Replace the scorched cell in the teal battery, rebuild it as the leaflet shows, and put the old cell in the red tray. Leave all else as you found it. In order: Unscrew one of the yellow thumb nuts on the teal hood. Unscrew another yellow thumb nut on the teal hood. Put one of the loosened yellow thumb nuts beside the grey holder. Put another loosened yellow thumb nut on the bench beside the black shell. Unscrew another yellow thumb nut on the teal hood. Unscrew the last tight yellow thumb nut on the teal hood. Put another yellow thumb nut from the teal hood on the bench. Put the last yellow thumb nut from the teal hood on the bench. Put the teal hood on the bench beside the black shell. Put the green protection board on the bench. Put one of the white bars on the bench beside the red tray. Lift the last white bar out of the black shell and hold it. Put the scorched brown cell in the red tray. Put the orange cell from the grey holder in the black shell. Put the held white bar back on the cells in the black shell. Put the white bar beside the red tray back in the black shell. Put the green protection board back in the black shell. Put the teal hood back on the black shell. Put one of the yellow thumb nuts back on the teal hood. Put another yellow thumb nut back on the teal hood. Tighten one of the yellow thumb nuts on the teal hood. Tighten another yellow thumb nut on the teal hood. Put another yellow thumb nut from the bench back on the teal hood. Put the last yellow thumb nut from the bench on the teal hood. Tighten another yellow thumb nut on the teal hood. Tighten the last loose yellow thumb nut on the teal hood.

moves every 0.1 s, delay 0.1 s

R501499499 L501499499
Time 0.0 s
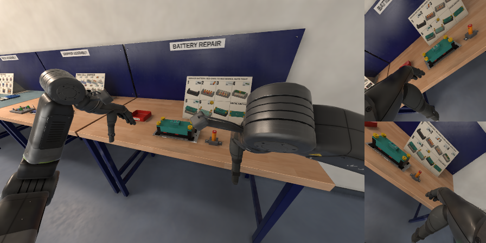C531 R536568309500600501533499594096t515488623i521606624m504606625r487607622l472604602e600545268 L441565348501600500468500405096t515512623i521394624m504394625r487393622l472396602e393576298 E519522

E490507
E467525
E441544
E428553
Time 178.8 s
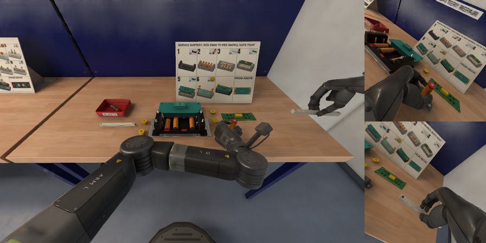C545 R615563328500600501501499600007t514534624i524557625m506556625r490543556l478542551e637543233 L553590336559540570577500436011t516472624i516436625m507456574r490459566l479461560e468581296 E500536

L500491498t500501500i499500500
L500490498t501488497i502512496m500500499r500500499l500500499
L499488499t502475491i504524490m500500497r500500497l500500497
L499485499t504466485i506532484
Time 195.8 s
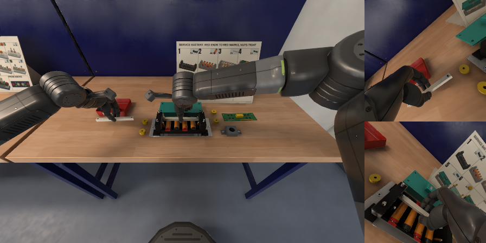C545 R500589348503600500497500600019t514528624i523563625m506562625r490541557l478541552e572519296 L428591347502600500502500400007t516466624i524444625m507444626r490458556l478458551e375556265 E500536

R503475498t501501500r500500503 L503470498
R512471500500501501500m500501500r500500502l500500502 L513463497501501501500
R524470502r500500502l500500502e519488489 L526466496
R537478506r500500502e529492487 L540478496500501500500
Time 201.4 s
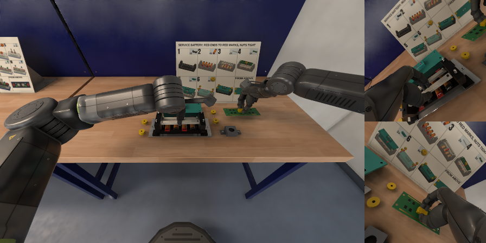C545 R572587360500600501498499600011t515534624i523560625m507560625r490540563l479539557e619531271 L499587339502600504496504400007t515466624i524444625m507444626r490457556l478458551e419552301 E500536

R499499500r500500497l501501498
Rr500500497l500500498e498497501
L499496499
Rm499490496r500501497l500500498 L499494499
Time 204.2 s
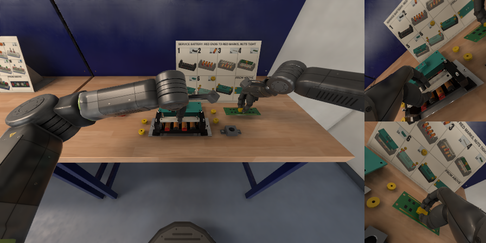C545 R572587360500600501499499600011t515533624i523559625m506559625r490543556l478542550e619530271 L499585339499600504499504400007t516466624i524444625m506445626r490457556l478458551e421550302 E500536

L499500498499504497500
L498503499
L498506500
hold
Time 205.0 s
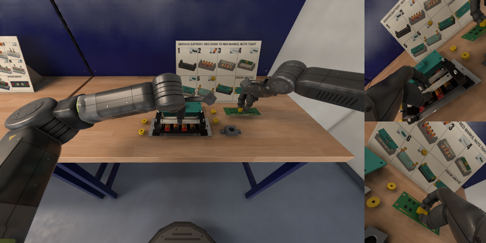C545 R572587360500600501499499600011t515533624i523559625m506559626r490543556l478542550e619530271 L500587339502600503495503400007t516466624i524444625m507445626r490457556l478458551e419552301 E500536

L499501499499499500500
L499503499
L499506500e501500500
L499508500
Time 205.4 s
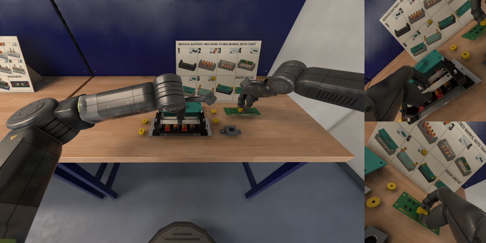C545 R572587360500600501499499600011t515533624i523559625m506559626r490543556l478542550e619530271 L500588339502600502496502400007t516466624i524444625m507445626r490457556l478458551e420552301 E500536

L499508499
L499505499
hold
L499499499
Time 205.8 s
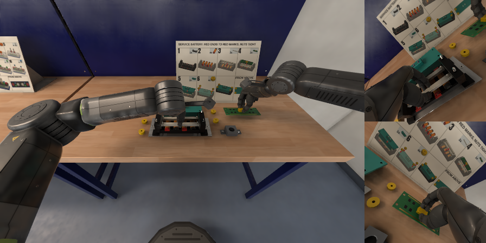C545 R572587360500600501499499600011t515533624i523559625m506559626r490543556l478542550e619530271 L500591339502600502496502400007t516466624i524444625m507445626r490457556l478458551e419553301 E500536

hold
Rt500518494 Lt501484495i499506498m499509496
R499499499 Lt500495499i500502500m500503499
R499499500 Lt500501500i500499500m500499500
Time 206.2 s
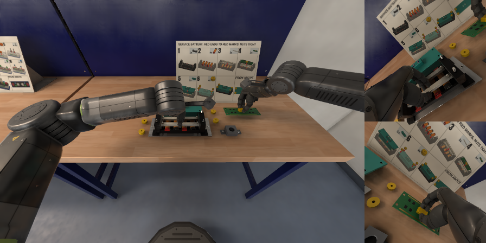C545 R572587360500600501499499600011t515533624i523559625m506559626r490543556l478542550e619530271 L500591339502600502496503400007t516466624i525444625m507445626r490457556l478458551e419553301 E500536

Lt500501500i500499500m500499500
R499499500 L499500499t500502500i500498500m500498500
Lt500502500i500497500m500498500
L500499499t500505500i500494500m500492500r500501501l500501501
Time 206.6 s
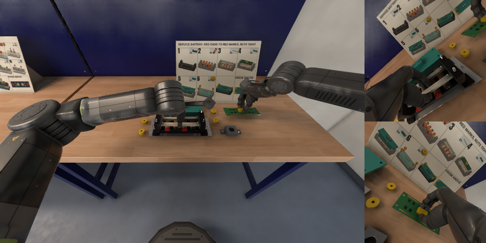C545 R572587360500600501499499600011t515533624i523559625m506559626r490543556l478542550e619530271 L500591339502600502496503400011t516469625i525442626m507443626r490457556l478458551e419553301 E500536

L500494499m500490499r500500503
R499496499 L500487499t500502500i499496500m499489500r500501505l500501504
R498484499 L499479500t499499500m499494500r500501503l501501504
R496472498 L496473499m499500500r500502506l501501506
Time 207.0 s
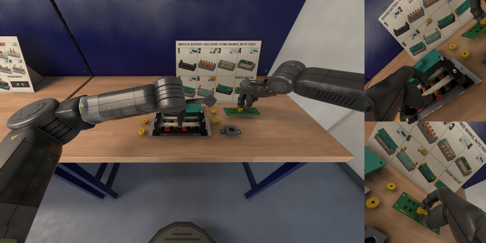C545 R572586360500600501499499600011t515533624i523559625m506559626r490543556l478542550e619530271 L500588339502600502496502400023t516473625i524436625m506433625r490458560l478460553e420552301 E500536

R485466494501500500500 L487468498500499500500m500503500
R471468491e488481505 L476467496r500501504l500500503
R459480489 L463477495499499500500r500500502l500500502
R453491488501501499500 L454488495
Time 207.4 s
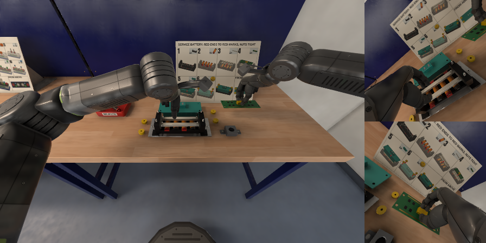C545 R564574358499600502499498600011t515533624i523559625m506559626r490543556l478542550e616525271 L493576338502600503497503400021t515471625i524436625m506435625r490459565l478460558e416547300 E500536

R450499488 L451496495r500500501e459501479
R448499487 L450496495e458500475
R448499487 L451496493500499501500
R446499487e466488520 L451497491
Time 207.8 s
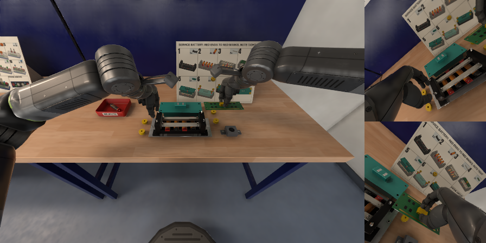C545 R543573353500600503500497600011t515533624i523559625m506559626r490543556l478542550e608519278 L473574337502600502498502400021t515471625i524436625m506435625r490459566l478461559e400546291 E500536

R448499487501500500500e464488519 L451497491499499500500
R451498488e465489516 L450496492
R454498488501501500500e465492515 L452495493499499500500
R455500487e463493514 L453495493
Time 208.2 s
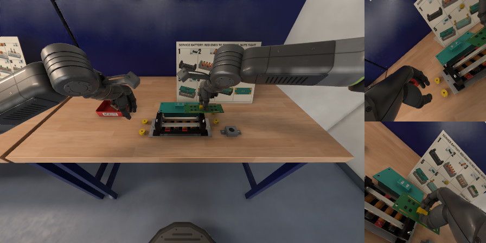C545 R522573349501600504500496600011t515533624i523559625m506559626r490543556l478542550e594514286 L452573333502600501499501400021t515471625i524436625m506435625r490459566l478461559e384548278 E500536

R458500487t502519493m500489495e464493511 L457495494500499501500
R462500487 L463497495500499501500
R472504491 L478498497
R484510495
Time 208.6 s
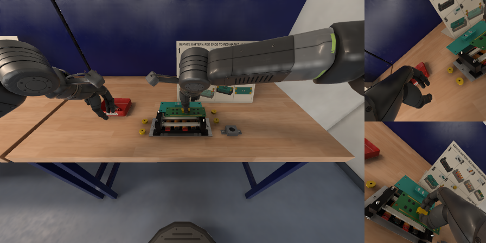C545 R504574344501600504500496600011t515533624i523559625m506559625r490543556l478542550e579511291 L435571331501600501501501400021t515471625i524436625m506435625r490459566l478461559e374549264 E500536

R494513498
R500512499501500501500
R501506498
R501501498
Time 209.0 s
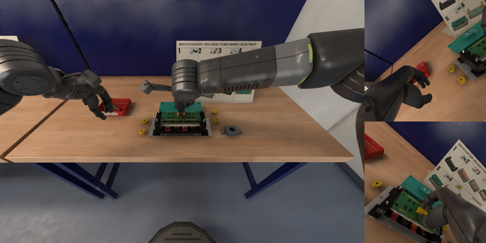C545 R501579343500600505501495600011t515533624i523559625m506559626r490543556l478542550e575513293 L434571331501600500500500400021t515471625i524436625m506435625r490459566l478461559e373549263 E500536

hold
hold
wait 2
R502499499 L502499499
R504499499 L503498499
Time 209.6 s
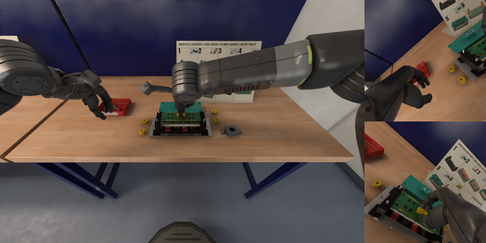C545 R501579343500600505501495600011t515533624i523559625m506559626r490543556l478542550e575513293 L434571331501600500501500400021t515471625i524436625m506435625r490459566l478461559e374549263 E500536

L503498499
hold
L501499499
hold
R500499499500500499500
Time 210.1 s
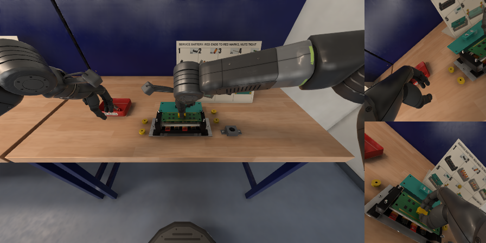C545 R502579343500600505501495600011t515533624i523559625m506559626r490543556l478542550e576514293 L435571332501600500501500400021t515471625i524436625m506435625r490459566l478461559e374549263 E500536

R499500500500501499500
R497500501500501499500
R498502500500501499500
R499503499
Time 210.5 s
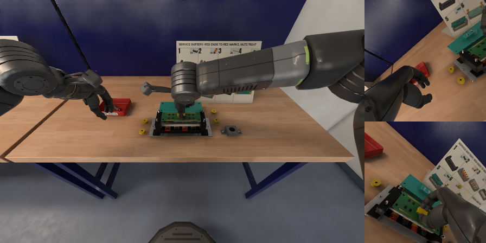C545 R501580343502600505502495600011t515533624i523559625m506559626r490543556l478542550e574514293 L435571331501600500501500400021t515471625i524436625m506435625r490459566l478461559e374549263 E500536

R500504498
R500504499
hold
R501500499
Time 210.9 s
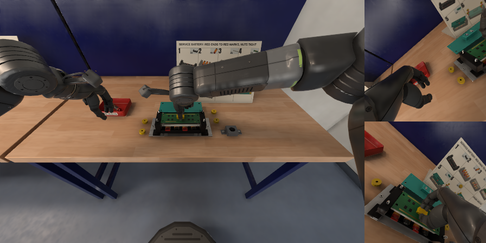C545 R500582343502600504502495600011t515533624i523559625m506559626r490543556l478542550e573514294 L435571331501600500501500400021t515471625i524436625m506435625r490459566l478461559e374549263 E500536

hold
hold
R501500499
R501502499
R501505498e498501501
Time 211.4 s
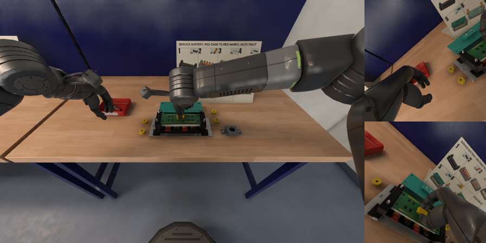C545 R500582343502600505502495600011t515533624i523559625m506559626r490543556l478542550e573515294 L435571331501600500501500400021t515471625i524436625m506435625r490459566l478461559e374549263 E500536

R501506498e498501501
R501504498e498501501
hold
hold
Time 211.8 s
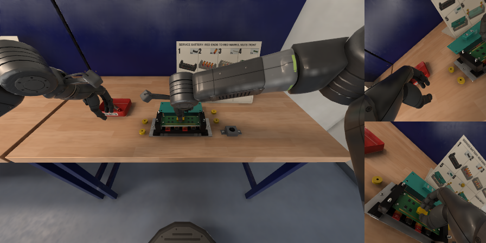C545 R500585343502600505502495600011t515533624i523559625m506559626r490543556l478542550e572515295 L435571332501600500501500400021t515471625i524436625m506435625r490459566l478461559e374549263 E500536

hold
R501499499t501509497i499495498m500494497
Rt500499500i500499500m500499500
Ri500501500m500501500
R501498499t500499500i500502500m500502500
Rt500499500i500502500m500502500
Rt500497500i500503500m500503500
R501494500t500492500i500508500m500509500r500498504l500499503
R502488500t500492500i500509500m500509499
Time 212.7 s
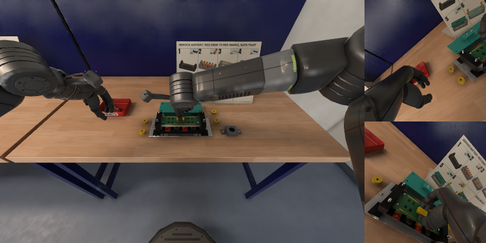C545 R500585343502600504502495600018t515530624i524563625m507563626r490543556l478542550e572515295 L435571332501600500501500400021t515471625i524436625m506435625r490459566l478461559e374549263 E500536

R502482500500500501500r500498507l501498506
R502479503r500500504l500499503
R501477514499500500500r500500504l501498504
R500478526499500500500r500500502l501499503e492497500
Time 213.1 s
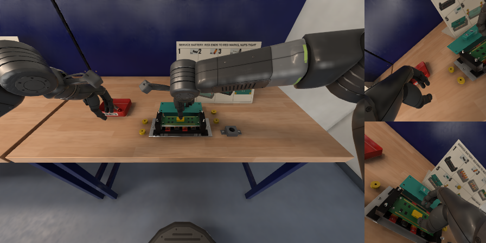C545 R501578345501600504502496600033t515523624i524571625m507571625r490541562l478540556e574513293 L435571332501600500501500400021t515471625i524436625m506435625r490459566l478461559e374549263 E500536

R500486536499499501500r500500502
R501496541499499501500r500500502l500500502
R502505541499500501500
R501510535499500501500r500499501
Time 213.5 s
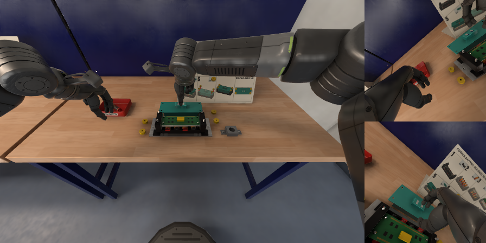C545 R501573361501600502501498600033t515523624i524571625m507571625r490541565l479539559e570516295 L435571332501600500501500400021t515471625i524436625m506435625r490459566l478461559e374549263 E500536

R501514523r500499501
R500515511e494511505
R500510503e497504501
hold
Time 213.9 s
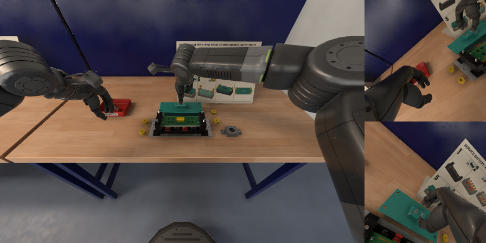C545 R501580370500600501501499600033t515523624i524571625m507571625r490540566l478539559e566523299 L435571332501600500501500400021t515471625i524436625m506435625r490459566l478461559e374549263 E500536

hold
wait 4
R501499498
hold
hold
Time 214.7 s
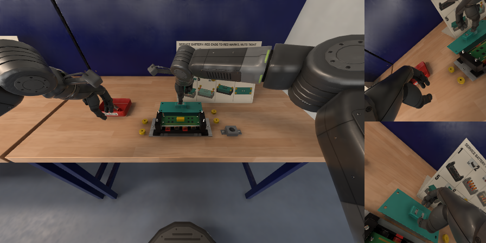C545 R501580369500600501501499600033t515523624i524571625m507571625r490540566l478539559e565522299 L435571331501600500501500400021t515471625i524436625m506435625r490459566l478461559e374549263 E500536

hold
R501506498t500496500i500504500m500504500
R501512497
R501513498
R501508499
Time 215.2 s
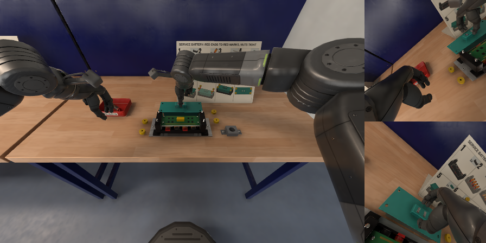C545 R501583369500600501501499600040t515519624i524574625m507574625r490540566l478539559e566523299 L435571331501600500501500400021t515471625i524436625m506435625r490459566l478461559e374549263 E500536

R500508499
R500507499
R501504499
hold
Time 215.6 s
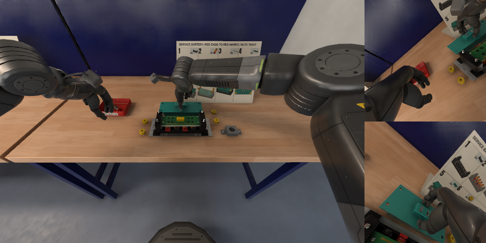C545 R500587369500600501501499600041t515519624i524575625m507575625r490540566l478539559e566525300 L435571331501600500501500400021t515471625i524436625m506435625r490459566l478461559e374549263 E500536

hold
R501499499
Rt500503500i500497500m500498500
Rt500505500i500495500m500496500
Rt500505500i500495500m500496500
Rt500504500i500495500m500496500
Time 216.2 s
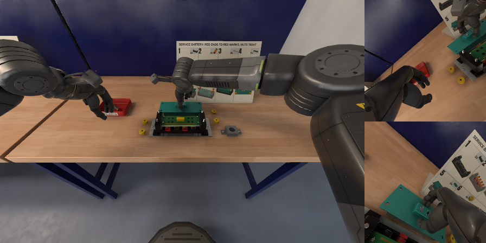C545 R500587369500600501501499600035t515522624i524571625m507572625r490540566l478539559e566525300 L435571331501600500501500400021t515471625i524436625m506435625r490459566l478461559e374549263 E500536

Rt500503500i500495500m500496500
Rt500503500i500495500m500496500
Rt500503500i500495500m500496500
Rt500503500i500500499m500496500
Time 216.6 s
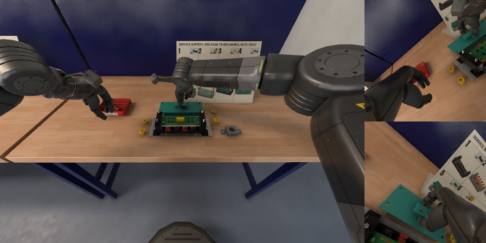C545 R500587369500600501501499600027t515525624i524567626m507568625r490540566l478539559e566525300 L435571331501600500501500400021t515471625i524436625m506435625r490459566l478461559e374549263 E500536

Rt500499500m500496500
R502499499t500501500i500498500m499500500
R502497499t501511497i499492499m499496498r500500498l501500499
R502494499t502523493i498487497m499491496r500500497l501500497
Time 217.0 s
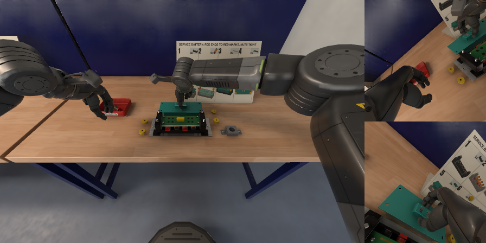C545 R501587369500600501501499600026t515525624i524566625m506566625r490540566l478539559e566525300 L435571331501600500501500400021t515471625i524436625m506435625r490459566l478461559e374549263 E500536

R501489499t503529490i498485495m500487495
R501479499r500500497
R501472499i498485495r500500497l501500497e497488496
R501468499e498487495
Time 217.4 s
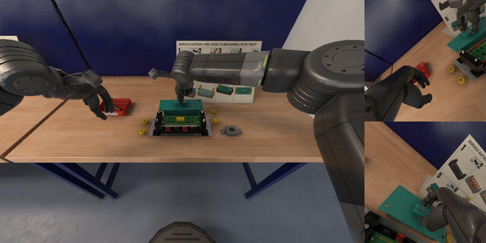C545 R501581369500600501501499600022t515528624i524565625m507565625r490540563l479539557e566524299 L435571331501600500501500400021t515471625i524436625m506435625r490459566l478461559e374549263 E500536

R501470498r500500497e497487495
R501481498r500500497l500500498
R501492499
hold
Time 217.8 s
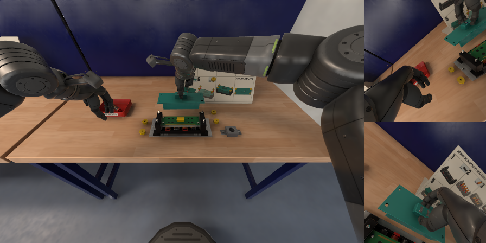C545 R501572369500600501501499600022t515528624i524565625m507565625r491540559l479539553e566519297 L435572332501600500501500400021t515471625i524436625m506435625r490459566l478461559e374549263 E500536

Rr500501498l500501499
R501497497
R501487491
R501478483501500499500r499501499l500501499
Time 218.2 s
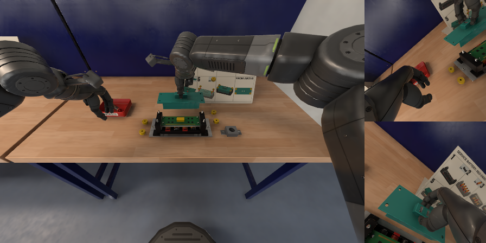C545 R501572368500600501501499600022t515528624i524565625m507565625r491540557l479540552e566519297 L435572332501600500501500400021t515471625i524436625m506435625r490459566l478461559e374549263 E500536

R501481469501501498500
R501490457501501498500
R500497455500501498500r500502499l500501499e509483489
R500499459500501497500e505485490
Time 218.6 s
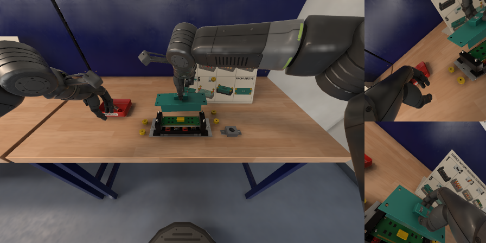C545 R501566355503600503502497600022t515528624i524565625m507565625r490541557l478541551e570513294 L435571332501600500501500400021t515471625i524436625m506435625r490459566l478461559e374549263 E500536

R500502469e501491494
R501505480e501496497
R501508490
R501510496
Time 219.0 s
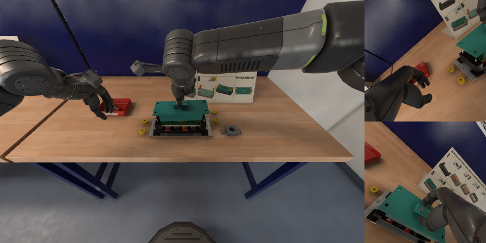C545 R500567344505600503503497600022t515528624i524565625m507565625r490543556l478542551e571508290 L435571332501600500501500400021t515471625i524436625m506435625r490459566l478461559e374549263 E500536

R501507499
hold
hold
hold
R500501498
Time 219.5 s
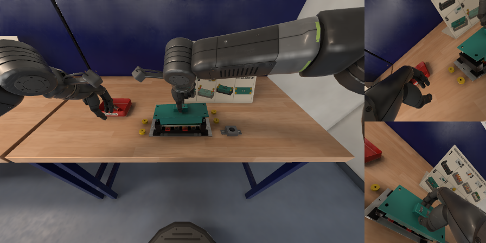C545 R500570343505600502503497600022t515528624i524565625m507565625r490543556l478542551e571509291 L435571332501600500501500400021t515471625i524436625m506435625r490459566l478461559e374549263 E500536

R500504498500500499500
R499505499
R498503500
R500502500501500502500
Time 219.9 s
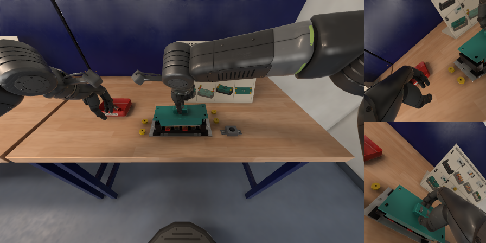C545 R500572343506600502503498600022t515528624i524565625m507565625r490543556l478542551e571509292 L435571332501600500501500400021t515471625i524436625m506435625r490459566l478461559e374549263 E500536

R503503499501500504500
R504504499500500504500
R503505499500500503500
R502507500500500502500
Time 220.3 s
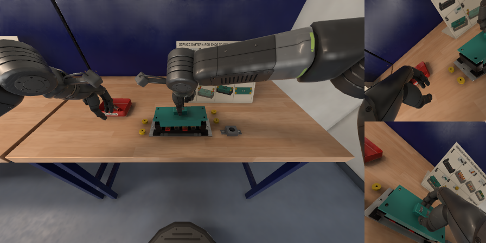C545 R500574343502600503503497600022t515528624i524565625m507565625r490543556l478542551e572511292 L435571332501600500501500400021t515471625i524436625m506435625r490459566l478461559e374549263 E500536

R502508500
R501505499
hold
hold
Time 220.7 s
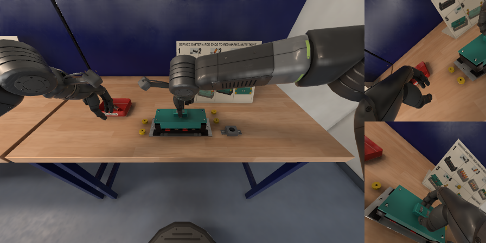C545 R500577344501600503503497600022t515528624i524565625m507565625r490543556l478542551e573513293 L435571332501600500501500400021t515471625i524436625m506435625r490459566l478461559e374549263 E500536

hold
R502500499
R502502499
hold
R502499498
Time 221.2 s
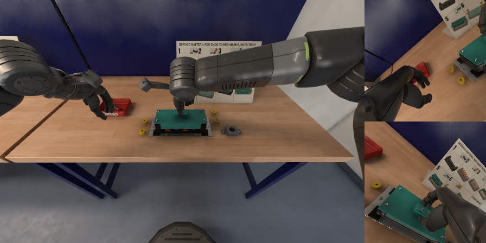C545 R501578344501600503503497600022t515528624i524565625m507565625r490543556l478542551e574513293 L435571332501600500501500400021t515471625i524436625m506435625r490459566l478461559e374549263 E500536

R501498497
R500498497
R499499498
hold
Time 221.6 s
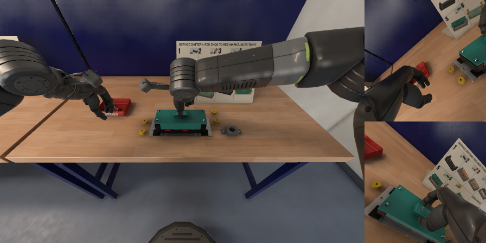C545 R500578343501600503503497600022t515528624i524565625m507565625r490543556l478542551e574513293 L435571331501600500501500400021t515471625i524436625m506435625r490459566l478461559e374549263 E500536

R500501499
R502502499
hold
hold
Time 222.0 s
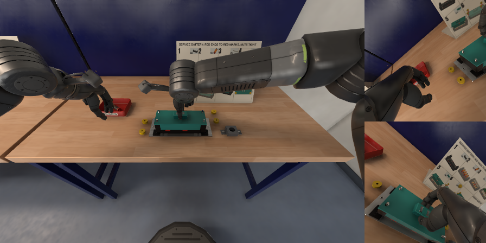C545 R500579343501600503503497600022t515528624i524565625m507565625r490543556l478542551e573513293 L435571331501600500501500400021t515471625i524436625m506435625r490459566l478461559e374549263 E500536

hold
R501499499t503520494i499488496m499490496 Lt500502500i500498500m500498500
Rt501507499i500496499m500497499 Lt500507500i500492500m500493500
Rt500499500i500501500m500501500 Lt500510500i500489500m500490500
Rt500499500i499502500 L500498499
Rt500499500i499502500m500502500 Li500496500
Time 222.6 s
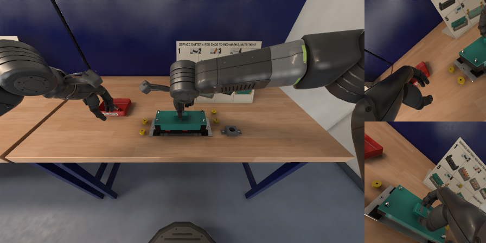C545 R500580343501600503503497600024t515526624i524565625m507566625r490543556l478542551e573514293 L435571331501600500501500400033t515477625i524429625m506429625r490459566l478461559e374549263 E500536

Rt500498500i500502500m500502500
R501494499t500495500i500505500m500506500r500499501l500499501
R502488499t500493500i500507500m500507500r500499502e501493496
R508484502500499500500i500506500r500498506l500499504
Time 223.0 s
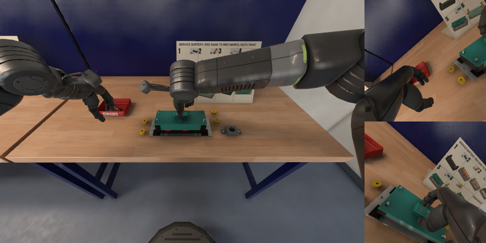C545 R500579343501600503503497600030t515524624i524569626m507569625r490543556l478541551e573513293 L434571332501600500501500400041t515481625i524425625m506425625r490459566l478461559e374549263 E500536

R515485505500497500500r500499504l501499504 L504499500
R527490513500495500500t500499500m499501500l501499506 L514502508500504500500
R536496519500493500500r500498503 L526504518500508500500
R541499524500492501500r500498503l500499504e534511493 L534505525500510500500
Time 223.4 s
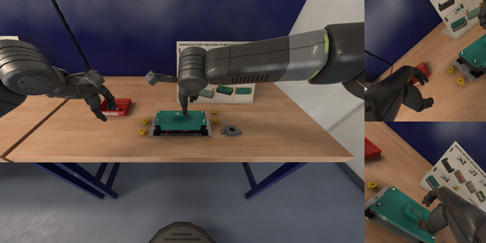C545 R506574346501600503499497600041t515518624i524575626m507575625r490541561l479540555e580512291 L437572333501600500498501400041t515481625i524425625m506425625r490459566l478461559e375549265 E500536

R541498525500492501500r500499503l500500502e531511492 L538505528500510500500
R542496524500492500500r500500502e527512493 L537509527500510500500
R543497523499492500500e526514493 L534517525501510500500
R542501521500492500500r500501501 L524527517501510500500
